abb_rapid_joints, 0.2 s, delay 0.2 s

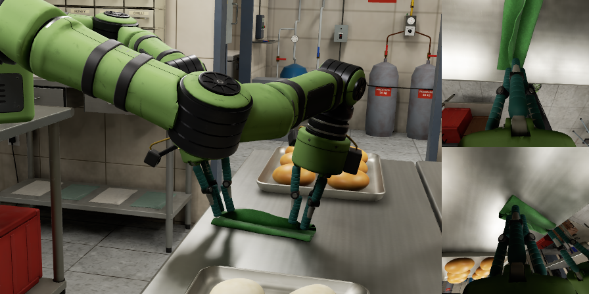R joints 56 50 -50 78 -104 102 -86, 495 -333 31, -14 13 -98, -95 -29 10, 14. L joints 84 -16 -101 77 72 -68 84, 410 -222 32, 22 -22 -95, -26 -95 16, 14. Torso joints 781. Camera -106 -1023 353, 52 82 -22, 85 -53 3
T_ROB_R: MoveAbsJ [55.7,49.8,-50.2,77.8,-103.6,101.7,-86.0], vmax, fine, tool0;
T_ROB_R: g_MoveTo 14.0;
T_ROB_L: MoveAbsJ [84.0,-16.4,-101.4,76.6,72.0,-68.1,84.3], vmax, fine, tool0;
T_ROB_L: g_MoveTo 14.3;
Set_torso [780.6];

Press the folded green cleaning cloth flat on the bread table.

T_ROB_R: MoveAbsJ [54.1,51.9,-49.7,79.7,-102.9,101.0,-86.3], vmax, fine, tool0;
T_ROB_L: MoveAbsJ [83.6,-17.3,-101.7,76.7,71.4,-68.2,85.5], vmax, fine, tool0;
